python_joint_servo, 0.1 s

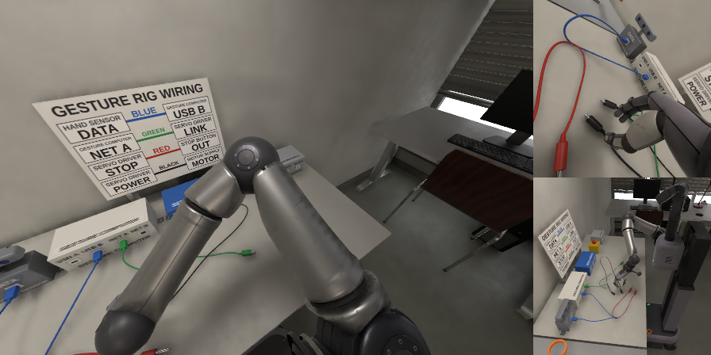R joints 119 0 67 122 62 59 -71, 333 173 51, -2 5 -100, 89 46 0, 27, tips 12 20 104, 20 59 105, 5 59 105, -8 34 55. Torso joints 680. Base. Camera 121 -43 558, 62 -37 -69, -51 -86 0
arm.servo_j([2.070, 0.005, 1.175, 2.128, 1.074, 1.025, -1.233])
arm.gripper.move(0.027)
arm.move_thumb(0.012, 0.020, 0.104)
arm.move_index(0.020, 0.059, 0.105)
arm.move_middle(0.005, 0.059, 0.105)
arm.move_ring(-0.008, 0.034, 0.055)
torso.move(0.680)
base.move(0.000, 0.000, 0.000)

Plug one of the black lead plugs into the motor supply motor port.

arm.servo_j([2.017, -0.069, 1.136, 2.088, 1.001, 1.023, -1.188])
arm.move_thumb(0.013, 0.019, 0.104)
arm.move_middle(0.005, 0.058, 0.105)
